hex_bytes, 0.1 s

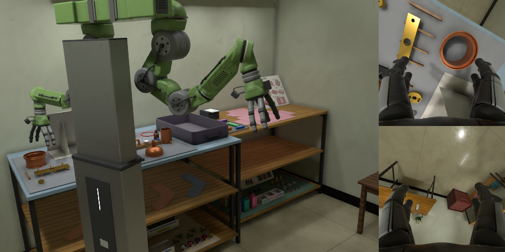R 252 298 1107, 30 94 -16, 49 0 87, 126, tips 18 -74 147, 18 74 147, -18 74 147, -18 -74 147. L -819 531 1736, -5 99 -9, -85 1 53, 126, tips 18 74 147, 18 -74 147, -18 -74 147, -18 74 147. Base. Camera 1454, -1 26 96, 100 4 0

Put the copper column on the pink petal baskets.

8048007FC7FC7FA80100080080080080080080080080080080080080084C88186E811808875000800800800800800800800800800800800800800800800
